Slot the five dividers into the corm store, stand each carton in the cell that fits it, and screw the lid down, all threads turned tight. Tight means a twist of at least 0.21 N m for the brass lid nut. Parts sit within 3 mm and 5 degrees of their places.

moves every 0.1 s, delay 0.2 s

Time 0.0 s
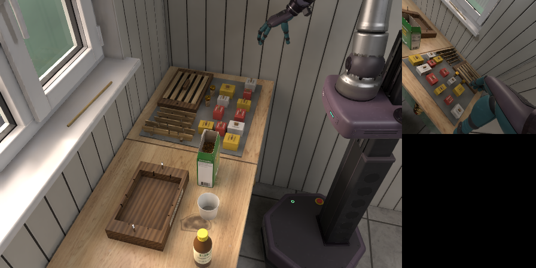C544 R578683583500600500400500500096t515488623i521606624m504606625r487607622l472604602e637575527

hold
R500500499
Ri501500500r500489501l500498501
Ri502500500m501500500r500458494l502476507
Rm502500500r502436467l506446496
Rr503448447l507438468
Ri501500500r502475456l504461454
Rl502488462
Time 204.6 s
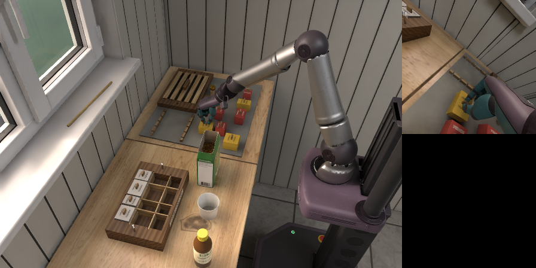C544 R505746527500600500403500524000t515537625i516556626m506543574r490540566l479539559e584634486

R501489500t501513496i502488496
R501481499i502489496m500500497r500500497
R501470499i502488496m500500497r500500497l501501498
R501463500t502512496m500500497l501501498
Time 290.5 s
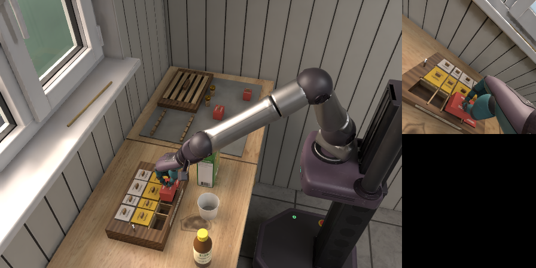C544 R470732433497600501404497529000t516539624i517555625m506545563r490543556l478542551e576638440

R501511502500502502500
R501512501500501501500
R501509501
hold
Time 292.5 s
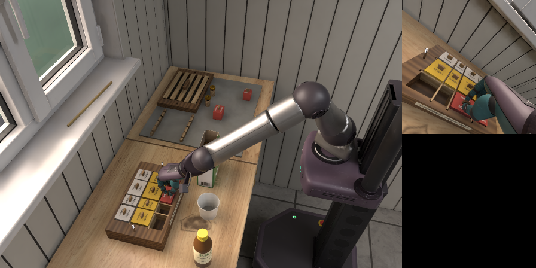C544 R470744433494600502406493532000t516537624i517557625m506545563r490543556l478542551e573644433

Rt499486500m500499508r500498507l501498506
Rt499489500i499502500m500500505
Rt500496500r500500504l500500503
Rt500503500m500500502r500500502l500500502
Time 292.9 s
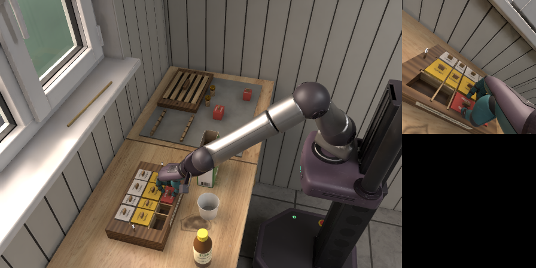C544 R470744433494600502406493533015t515525624i515568625m506544567r490541560l478540555e573644433

Rt500505501m500500502r500500502l500500502
R501497501m500500502r500500502
R501489501t500502500m500500502
R501477502m500500502
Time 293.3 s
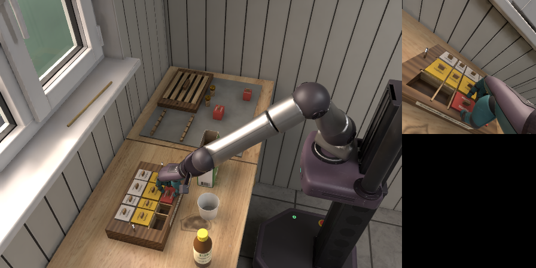C544 R470744433494600502406493533017t515523624i515568625m506543572r490541564l478539558e573644433

R501458504t500501500
R503442507
R506429516500502500500
R510426527500505499500t500501500
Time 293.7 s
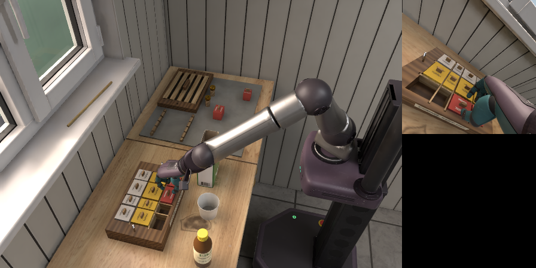C544 R470738433494600503406493533015t515525624i515568625m507543574r490541566l478539559e575641435

R515439546500510499500t500505499i500495499m500500499
R519459564499515498500t500502500i500498500m500501500
R523479579499519498500t500504499i500497499
R526491585499521498500t500499500i500502500m500500501
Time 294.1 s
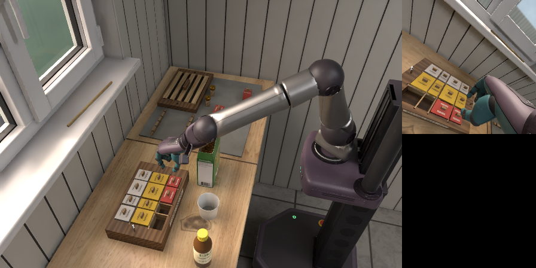C544 R472715440494600503407493537013t515527624i515568625m507543574r490541566l478539559e584632445

R528497587499522498500t500503499i500497499m499500500
R529499586499523499500t500499501i500499501
R529499585499523499500t500502500i500498500
R530499583499523499500t500499501i500500501m500500501
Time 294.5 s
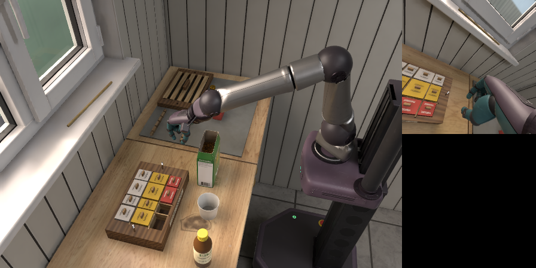C544 R480710467497600502418496557010t515529624i515566625m506544574r490541566l478539559e589628452

R531499581499523499500t500504499i500497499m501500500
R533499581499523499500t500499500i500501500m500500501
R537500581500523499500t500499500i500499500
R540501581500523499500t500499500i500502500
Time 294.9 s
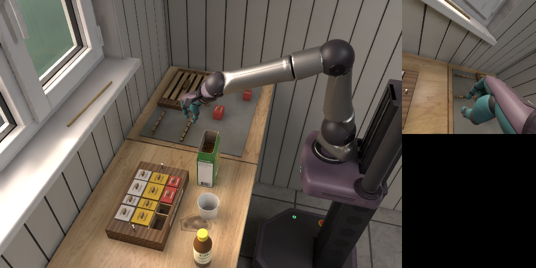C544 R490710495498600501436498577009t515530624i516564625m506544574r490541566l478539559e591626457

R542500579500522499500t500504499i500496499m500500499
R544499577499522499500t500499500i499501500m501500500
R547498575499522500500t500503500i500497500m500500499
R550498573500522500500t501506499i501494499m500500497r500500497l501500498
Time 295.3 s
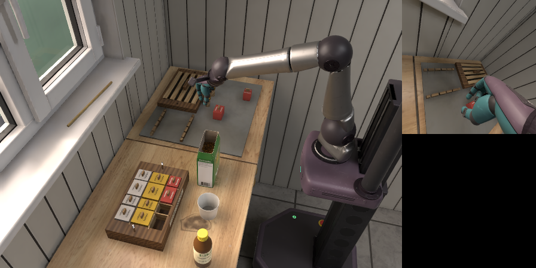C544 R503710522499600501459499591008t515531624i516564625m506544574r490541566l478539559e591625461

R553499571500522500500t501510497i502490497
R555499569500522500500t499497501i499502501m500500501r500499501l500500501
R557500568500521500500t499494502r500500502l500500502
R559499567501521500500
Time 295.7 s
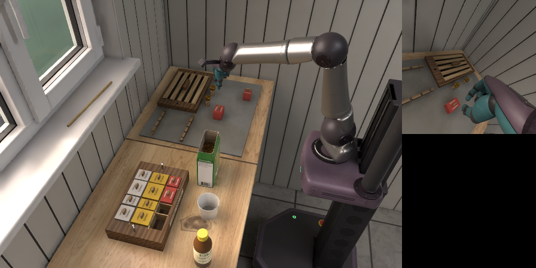C544 R517710543500600500480500598002t516535623i516559624m506544572r490541564l479539558e589625466

R560499566501521500500r500500501
R559503563500521500500t500499500
R553519556500519500500
R544538547500516500500
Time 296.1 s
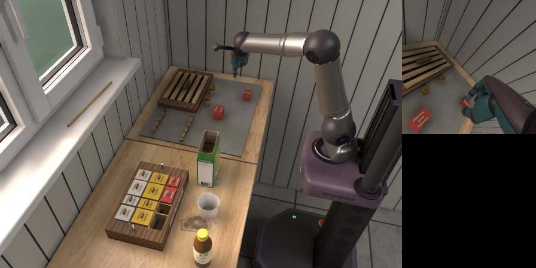C544 R538710569500600500508500600007t515531625i515563626m506544574r490541566l479539560e586627472

R529556530
R514563515501505500500
R505556504
R501542500
